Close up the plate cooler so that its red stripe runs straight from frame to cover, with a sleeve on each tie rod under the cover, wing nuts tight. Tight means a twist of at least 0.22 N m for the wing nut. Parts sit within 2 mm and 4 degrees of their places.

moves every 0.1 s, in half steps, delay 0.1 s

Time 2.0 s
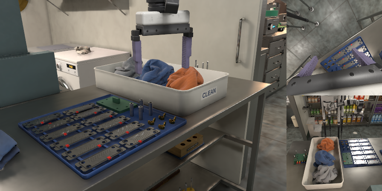C519 R510537392500600500407500464110e580501339

hold
Re494516500
Re487534502
Re482548506
Re485548505
Re486538507
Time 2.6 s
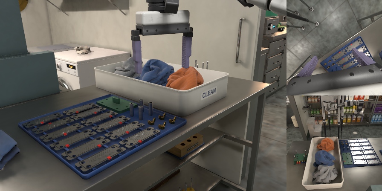C519 R510537392500600500407501465110e578507339

hold
hold
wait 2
B501500501
B505499506
B512496516
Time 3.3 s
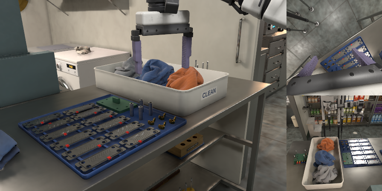C519 R510537392500600500407500464110e576511340

B520494528
B528492540
B536490549
B543488558
B548488566
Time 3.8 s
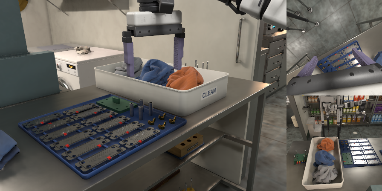C519 R505537386500600500411501454110e576511342

B553487572
B556487576
B558486579
B558486580
B558486580
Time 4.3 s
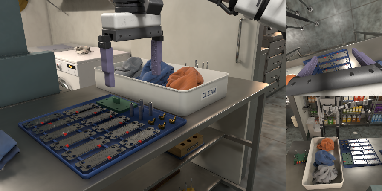C519 R492537369500600500428501431110e573511347

B556486577
B554487573
B549488567
B544489561
B538490552
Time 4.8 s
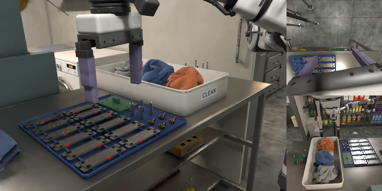C519 R486537353500600500446501416110e571511350

B531491543
B523493532
B514496521
B506498509
hold
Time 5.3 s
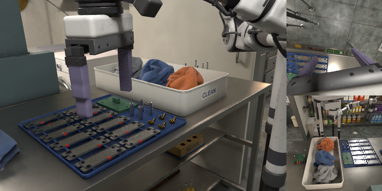C519 R485537342500600500459501409110e568511352

hold
hold
hold
R502508528500522500460e513486500
R506518561500546500460e523480501
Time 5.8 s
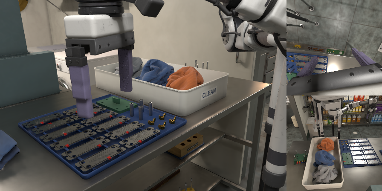C519 R485537342500600500459501409110e569511352

R508526586500566500460e517502499
R509530597500576500500e505526497
R509532603500580500500
R509532606501582498460e496512499
R509532606501582498460e499484502
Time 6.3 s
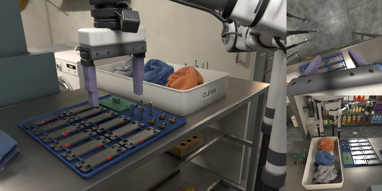C519 R486544363500600500416500445080e572513351

R509532606501580498460e499462504
R509532606500580500500e493452508
R509532606501582498500e480474504
R509532606503582500500
R508532604503580500500
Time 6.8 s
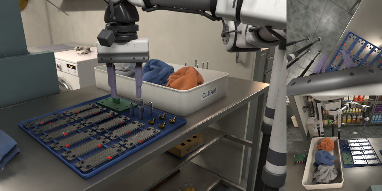C519 R489553393501600499403501523033e567507353

R509532603500580500500
R509532606500580500500
R509532606501580498500
R508530604501580498500
R509530603502582501500
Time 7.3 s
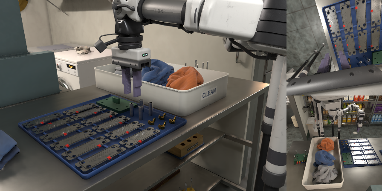C519 R491560418500600499437501577030e554511354

R509532606502582501500e413526531
R509532606500580500500e405526540
R509532606501580498500
R508530604501580498500
R509530603500580500500
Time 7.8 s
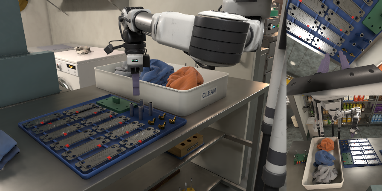C519 R493569448500600500512500599030e525517366

R509530603502580501500
R509532606503580500500
R508534604501580498500
R509534600500578500500
R507538575502566501500
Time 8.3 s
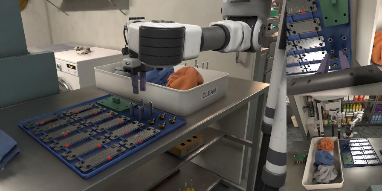C519 R495577472500600500570500571030e507520383

R505536549502550501500
R502524523502528501500e487520521
Re497514503
hold
hold
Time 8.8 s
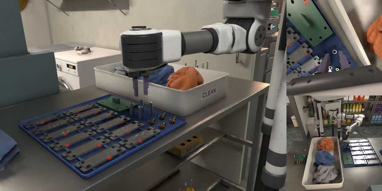C519 R496584484500600500592500540030e499524393

R502528501
R502552501500498497500
R502550501
R500528500500500500500
R500510500
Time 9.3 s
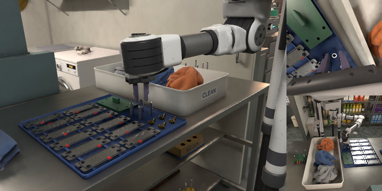C519 R496591484501600500591499541030e499528394

hold
hold
R500500500500500500477
hold
hold
hold
